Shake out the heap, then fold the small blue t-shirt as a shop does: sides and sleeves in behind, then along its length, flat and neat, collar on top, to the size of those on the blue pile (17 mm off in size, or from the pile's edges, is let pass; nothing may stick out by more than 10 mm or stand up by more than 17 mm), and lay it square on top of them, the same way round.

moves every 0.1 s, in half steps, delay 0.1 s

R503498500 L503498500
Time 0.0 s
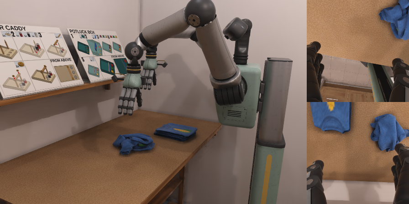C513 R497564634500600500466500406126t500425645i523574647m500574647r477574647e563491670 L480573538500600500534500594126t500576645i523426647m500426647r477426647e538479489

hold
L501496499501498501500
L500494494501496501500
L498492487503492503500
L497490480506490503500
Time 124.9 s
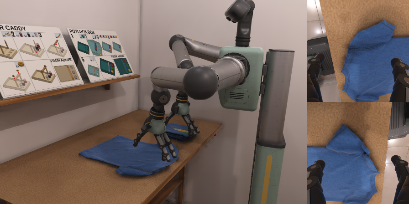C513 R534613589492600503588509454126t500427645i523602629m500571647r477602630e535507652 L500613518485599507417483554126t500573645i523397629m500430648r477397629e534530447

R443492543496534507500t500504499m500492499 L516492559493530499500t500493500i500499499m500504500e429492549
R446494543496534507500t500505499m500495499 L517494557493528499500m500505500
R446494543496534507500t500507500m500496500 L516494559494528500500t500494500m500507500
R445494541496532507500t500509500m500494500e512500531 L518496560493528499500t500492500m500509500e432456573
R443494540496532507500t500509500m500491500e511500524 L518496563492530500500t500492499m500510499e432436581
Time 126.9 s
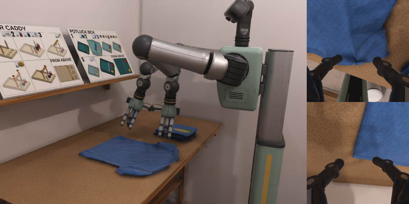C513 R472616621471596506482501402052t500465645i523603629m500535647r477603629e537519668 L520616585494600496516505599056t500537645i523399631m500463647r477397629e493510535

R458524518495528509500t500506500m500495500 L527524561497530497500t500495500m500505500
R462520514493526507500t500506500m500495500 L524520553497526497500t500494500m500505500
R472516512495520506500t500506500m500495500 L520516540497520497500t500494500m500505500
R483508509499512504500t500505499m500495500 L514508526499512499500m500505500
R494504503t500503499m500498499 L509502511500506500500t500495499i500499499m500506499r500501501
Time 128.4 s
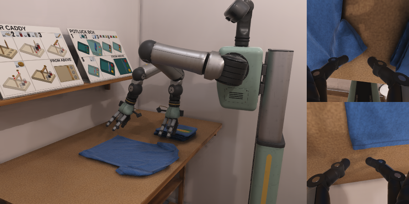C513 R458623627466594508454491412028t500476645i523603629m500522646r477603629e535527664 L528624604496600493546508588035t500527645i523399631m500475646r477399631e497515556

hold
Lt500499500i500498498
R501504499 L501506499i500497497r500497497
R501514499 L501514499i500498498r500498498
R501526499 L504524501t500499500m500502500
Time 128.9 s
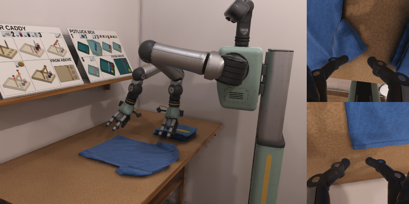C513 R458624627466593508454491412028t500476645i523603629m500522646r477603629e535528664 L528624604496600493546508588034t500527645i523400631m500475646r477400631e497515556

R501534499 L506530503t500495499i500499499m500508498r500499499
R503534500 L506532503t500498500i500497498m500502500r500497497
R501530499 L504530501t500497500m500503500r500497497
R501524499 L504522501t500501500m500498501
R501516499 L506516500t500499500i500499499m500502500
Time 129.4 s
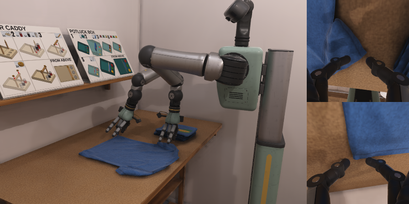C513 R457632626466594508454491412028t500476645i523603629m500522646r477603629e535533662 L529631604496600493546508588027t500524644i523399631m500479646r477401632e498521558

R503508497 L504508498i500499499m500499500r500496496
hold
hold
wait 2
L503500500
R503502500 L503502500
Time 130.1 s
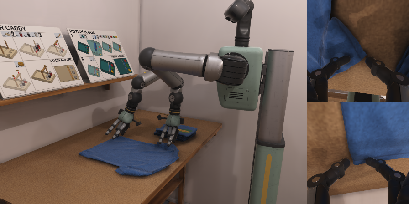C513 R457635626466594508454491412028t500476645i523603629m500522646r477603629e535535662 L529634604496600493546508588027t500523644i523397629m500478646r477401632e498523559

R503504500 L503504500
R500504500
R500504500 L501502499
R503504500 L501504499
R503504500 L501504499
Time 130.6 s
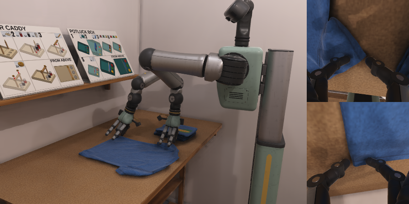C513 R457636626466594508454491412028t500476645i523603629m500522646r477603629e535536661 L529635604496600493546508588027t500523644i523397629m500478646r477401632e498523559

R503504500 L501502499
L501504499
L500504500
L500504500
R501504499
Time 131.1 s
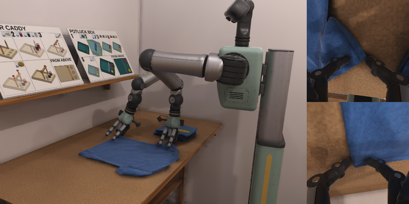C513 R457637626465593509454491412027t500477645i523603629m500522646r477603629e535536661 L529637604496600493546508588027t500523644i523397629m500478646r477401632e498524559

L501502499t500501501
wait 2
Rt500501500m500498500 Lt500499501m500502501
R503504497t500503499i500499501m500495499r500499501 L500502497t500497499i500501501m500505499r500497497
R501504496t500507498i500497503m500490497r500496503 Lt500492498i500505505m500513496r500499500
R500502494t500511497i500494505m500485495r500493506 L500502494t500486495i500506505m500519492r500503502
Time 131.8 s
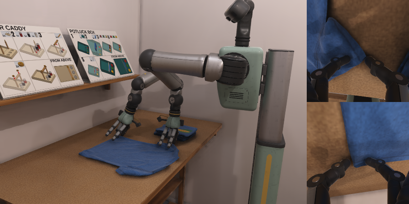C513 R457637626466593509454491412026t500477645i523603629m500520646r477603629e535536661 L529637605496600493546508589025t500522645i523397629m500480647r477401633e498525559

Ri500492506m500489496r500494505 L498500493i500506505m500516494r500505504
R501500496t500510497i500494505m500489496r500494505 L498500496t500490497i500506505r500506505
R503498497t500508498i500494505m500493498r500494505 L500500497t500493499i500506505m500506499r500507505
R503500497t500507498i500493505m500493498r500493505 L503502497i500507505
R500502497i500494504m500493498 L501502496t500493498m500507498
